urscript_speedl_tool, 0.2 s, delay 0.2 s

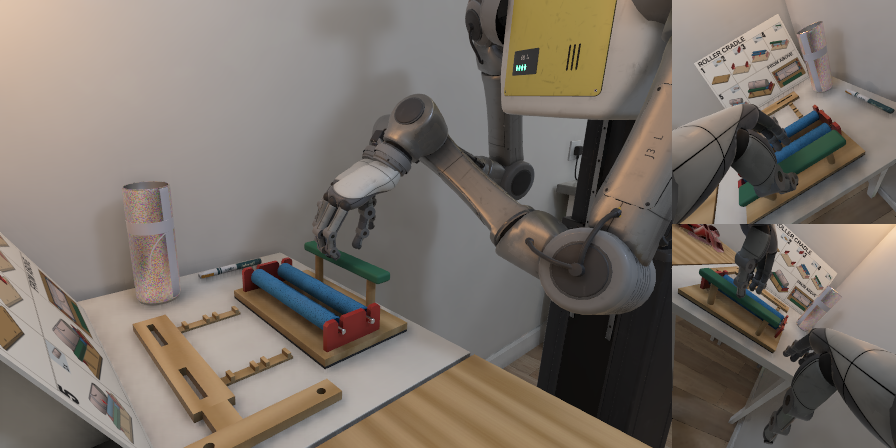R 35 270 895, -8 100 -6, -81 -10 -57, 104, tips 9 -10 133, 25 112 135, 7 113 135, -11 113 131. L 12 240 696, -11 99 12, 82 2 57, 44, tips 14 -21 134, 25 -81 136, 7 -81 136, -11 -81 131. Base. Camera 351, 0 28 96, 100 -1 0

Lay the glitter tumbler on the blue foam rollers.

speedl(in_tool([0.000, 0.000, 0.000, 0.00, 0.00, 0.00]), a=5) # right
rq_move(0) # right
set_thumb([0.000, 0.000, 0.000]) # right
set_index([0.000, 0.000, 0.000]) # right
set_middle([0.000, 0.000, 0.000]) # right
set_ring([0.000, 0.000, 0.000]) # right
speedl(in_tool([0.018, -0.052, -0.035, 0.26, -0.11, 0.50]), a=5) # left
rq_move(87) # left
set_thumb([-0.007, 0.035, 0.000]) # left
set_index([0.000, -0.035, 0.000]) # left
set_middle([0.000, -0.037, 0.000]) # left
set_ring([0.000, -0.037, 0.000]) # left
set_base([0.000, 0.000, 0.00])
